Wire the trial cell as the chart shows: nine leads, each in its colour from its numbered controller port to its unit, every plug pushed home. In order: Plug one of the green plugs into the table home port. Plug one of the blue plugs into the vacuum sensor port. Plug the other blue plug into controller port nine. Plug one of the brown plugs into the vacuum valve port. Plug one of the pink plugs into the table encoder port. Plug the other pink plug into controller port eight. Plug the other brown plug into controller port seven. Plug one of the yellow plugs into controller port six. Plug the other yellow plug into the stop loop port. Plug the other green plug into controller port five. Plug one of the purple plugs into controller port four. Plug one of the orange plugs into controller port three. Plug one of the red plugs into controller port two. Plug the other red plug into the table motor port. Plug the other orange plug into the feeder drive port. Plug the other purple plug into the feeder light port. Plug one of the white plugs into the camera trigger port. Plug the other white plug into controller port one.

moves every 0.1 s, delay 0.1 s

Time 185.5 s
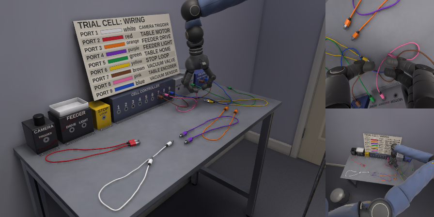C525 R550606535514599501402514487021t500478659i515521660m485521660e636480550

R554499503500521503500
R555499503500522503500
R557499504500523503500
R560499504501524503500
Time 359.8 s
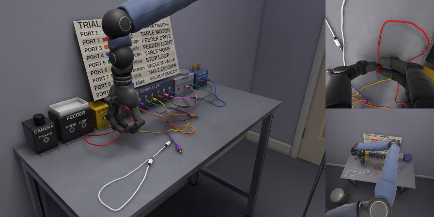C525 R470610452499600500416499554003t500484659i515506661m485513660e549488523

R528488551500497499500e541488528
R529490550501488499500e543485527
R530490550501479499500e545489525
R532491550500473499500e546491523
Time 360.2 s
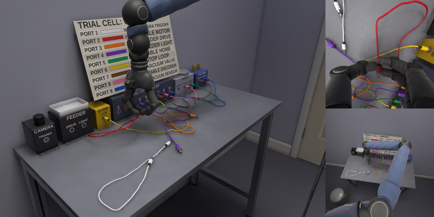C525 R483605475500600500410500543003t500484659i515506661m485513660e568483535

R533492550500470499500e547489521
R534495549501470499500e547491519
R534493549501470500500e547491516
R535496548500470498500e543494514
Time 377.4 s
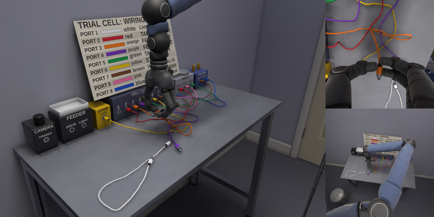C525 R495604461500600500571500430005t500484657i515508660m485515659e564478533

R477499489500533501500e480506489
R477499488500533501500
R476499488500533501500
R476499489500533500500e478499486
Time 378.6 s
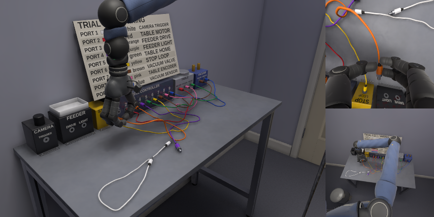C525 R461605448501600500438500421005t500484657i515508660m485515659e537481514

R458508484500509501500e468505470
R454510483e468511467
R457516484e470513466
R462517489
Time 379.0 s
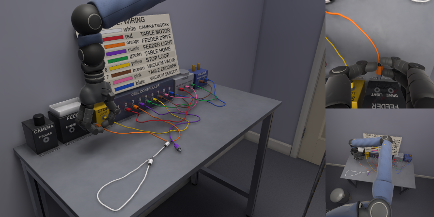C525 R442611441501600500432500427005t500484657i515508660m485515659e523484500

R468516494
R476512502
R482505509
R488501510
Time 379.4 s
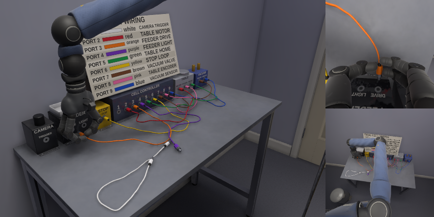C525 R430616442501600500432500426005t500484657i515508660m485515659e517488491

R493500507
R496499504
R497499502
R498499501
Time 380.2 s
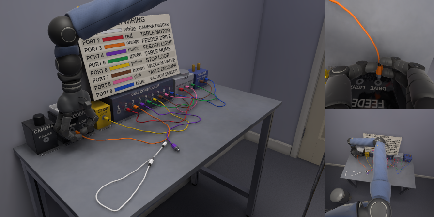C525 R427617445500600500432500426005t500484657i515508660m485515659e517488491

hold
hold
hold
hold
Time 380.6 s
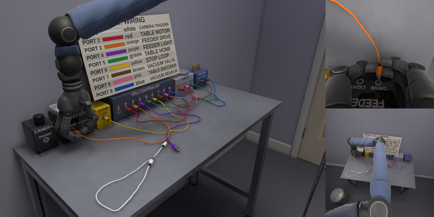C525 R427617445500600500432500426005t500484657i515508660m485515659e517488491

hold
hold
R500499499500501500500
R499499500500501499500
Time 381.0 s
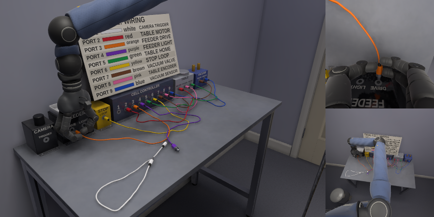C525 R427617445500600500432500427005t500484657i515508660m485515659e517488491

R499500501499501498500
R498500502499501499500
R497499503500501500500
R497498503
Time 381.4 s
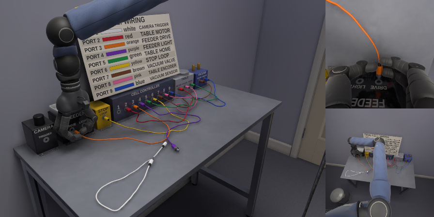C525 R426617446501600499431500428005t500484657i515508660m485515659e516489489

R497498503
R497498503
R496498503
R496498503
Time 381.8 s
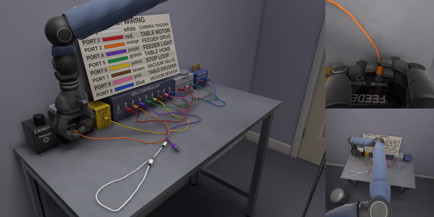C525 R424617448501600499431500428005t500484657i515508660m485515659e515489489

R496498504
R496498504
R494498505
R493498506
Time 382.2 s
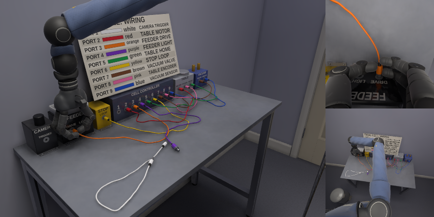C525 R423617449501600499431500427005t500484657i515508660m485515659e515489488

R494498506
R493498507
R500499499500500500500
R501498499500501500500
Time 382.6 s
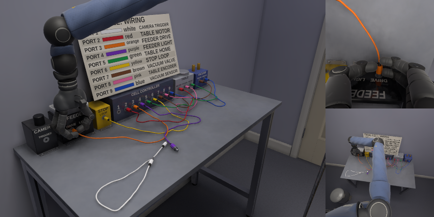C525 R423617449500600500432500426005t500484657i515508660m485515660e515489488

hold
R500498500
hold
hold
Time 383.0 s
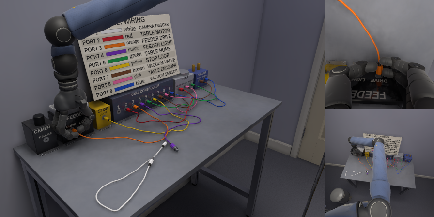C525 R422617449500600500432500427005t500484657i515508660m485515660e515489488

R500498500499502499500
hold
R501498500500501499500
hold
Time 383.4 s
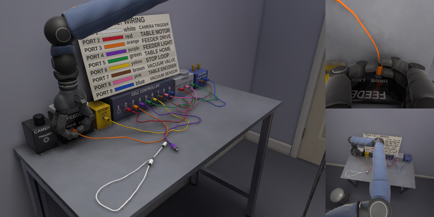C525 R423617449501600499432500427005t500484657i515508660m485515660e515489488

hold
Rt500514492i500488493m500488494
R501497499t500507497i500497497m500495497
Rt500498500i500508499m500503499
Rt500494501i500512500m500505500
R501497498t500493501i500512500m500505500
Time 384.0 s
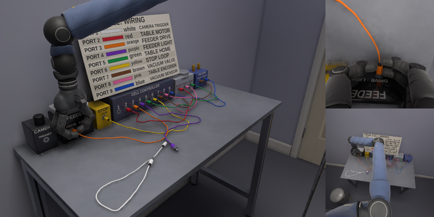C525 R423617449501600500432500427010t500483658i515512659m485517660e515489488

R501496498i500507501m500504501
R502493498t500498501
R503490496t500501500i500499500
R506490493t500501500i500499500
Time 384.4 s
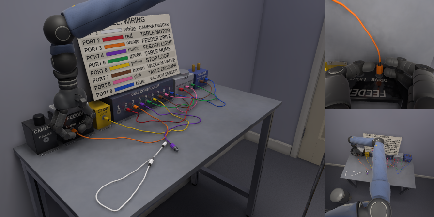C525 R423615449501600499431500428022t500477659i515521660m485521660e515488489

R511491490500498500500m500499500
R518488487500494500500
R525484485500488500500
R527485490499480500500e509485514
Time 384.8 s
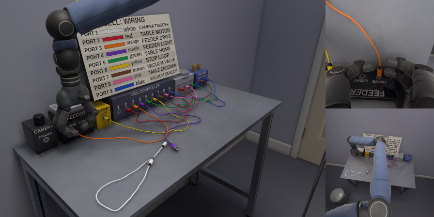C525 R429611445501600500436500423020t500478659i515520660m485521660e519484494

R527488498499472499500
R527492503500464499500
R529496506500459499500
R534498503500457499500e513482516
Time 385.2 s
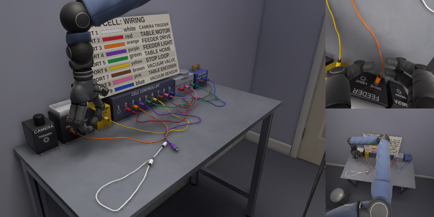C525 R441607444501600500478500402020t500478659i515520660m485521660e524477501

R538498498500458500500
R542497494500457500500
R544498494500457499500
R544498493499457499500e514485513
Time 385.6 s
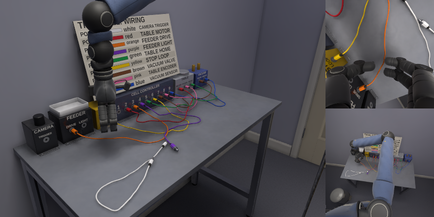C525 R459607444500600500543500410020t500478659i515520660m485521660e531469508

R544499493499457499500e513485511
R544499493500457499500e513487511
R544499493500457499500e512489509
R544498493500457499500e515495513
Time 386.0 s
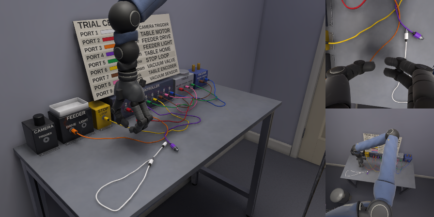C525 R478607442500600500589500455020t500478659i515520660m485521660e537462513

R545499493500457499500e519509518
R544500494499459499500
R543503494500462499500
R538505493500469500500e512507510
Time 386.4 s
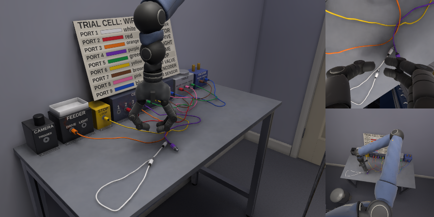C525 R498607440500600500598500518020t500478659i515520660m485521660e544463519

R532508494500477499500e515521514
R524509496500485499500e513523512
R516508497500492499500e507514506
R508505498e503505503
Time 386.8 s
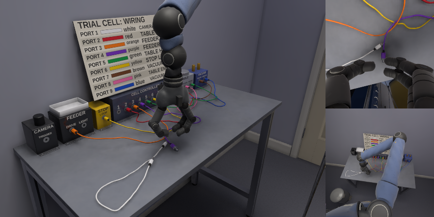C525 R510611438500600500588500548020t500478659i515520660m485521660e548470523

R503502498
R501500498
R502501498500500500500
hold
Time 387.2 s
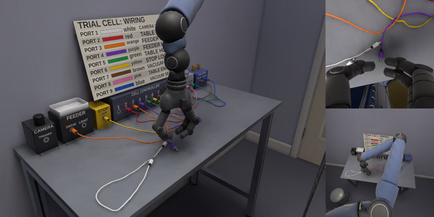C525 R512612437501600500587499549020t500478659i515520660m485521660e548471523

hold
R499508506t500501500
R497518512
R497521511501499501500
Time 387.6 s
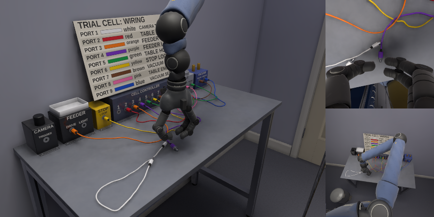C525 R511615440501600500587499549020t500478659i515520660m485521660e549474524

R498519507
R499516503
R500511500
R500507498
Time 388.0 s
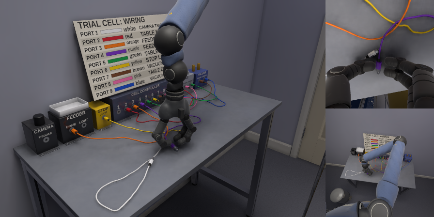C525 R510624443500600500587500550020t500479659i515520660m485521660e549479524

R501504498
R501501499500500500500
R500500499
hold
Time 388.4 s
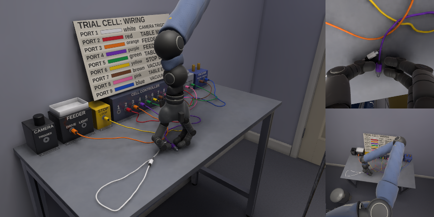C525 R510626442500600500587500550020t500479659i515520660m485521660e549480524

hold
hold
R500498500t500505500i500495500m500495500
R499498500500501500500
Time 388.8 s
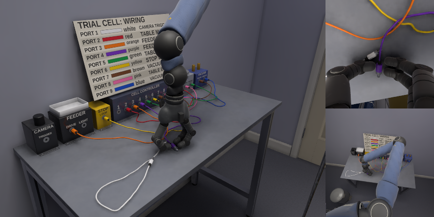C525 R510626443500600500587500550018t500480659i515519660m485520660e549480524

R499498500i500495500m500495500
Rt500500499i500495500m500498500
R500499499t500498500i500495500m500500499
Ri500495500
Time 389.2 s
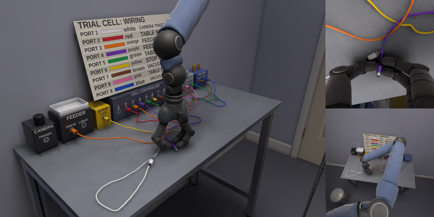C525 R510626443500600500587500549011t500482658i515513660m485516661e549480524

Ri500495500
Rt500503499i500498499m500498499
Rt500510495i500494496m500492497
Rt500516491i500489493m500487494
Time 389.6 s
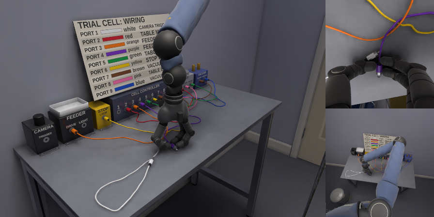C525 R510626443500600500587500549008t500482658i515510660m485516659e549480524

R501497499t500517490i500487492m500486493e499497501
R500495499
R500494499m500486493
R501492499
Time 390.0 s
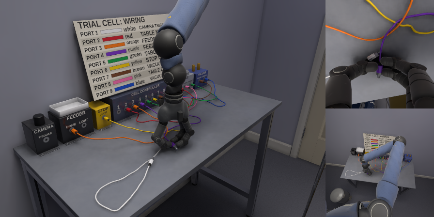C525 R509624443500600500587500549005t500485656i515510660m485515660e549478524

R500488498i500486492
R499482498
R496475497500502500500
R493471495500507500500
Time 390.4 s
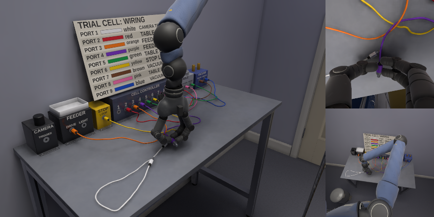C525 R509617442500600500588500548005t500485657i515510660m485514659e550474524

R486470496500523500500e506502504
R480472497500539500500
R478480500500542500500
R478488501500537500500
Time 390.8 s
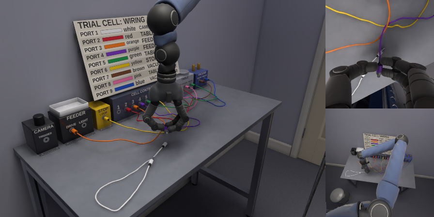C525 R501606442500600500600500502005t500485657i515510660m485514659e551473525

R479492502500533500500
R480493502500532500500e494493496
R480495503501532500500e492491495
R480497503501532500500e493501495
